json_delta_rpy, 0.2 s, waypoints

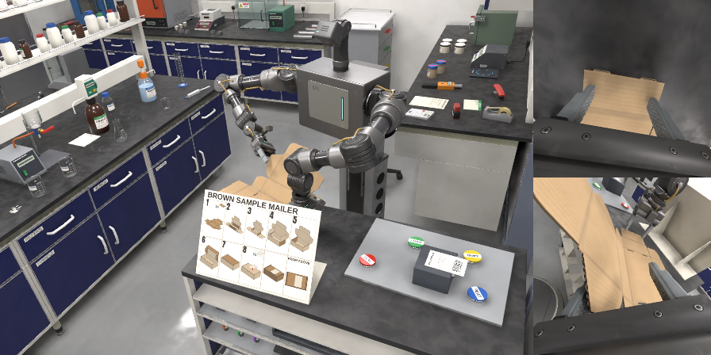R 329 -159 998, 30 88 -36, 77 0 64, 80. L 483 171 916, -2 0 -100, 100 -6 -2, 81. Base. Camera 1415 1117 1995, -53 -65 -54, -73 68 -9

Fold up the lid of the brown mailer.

{"right": {"position": {"x": -0.2, "y": -0.2, "z": 0.2}}, "left": {"position": {"x": 0.0, "y": 5.9, "z": -8.1}, "rotation": {"roll": 0.0, "pitch": -0.5, "yaw": 3.5}}}
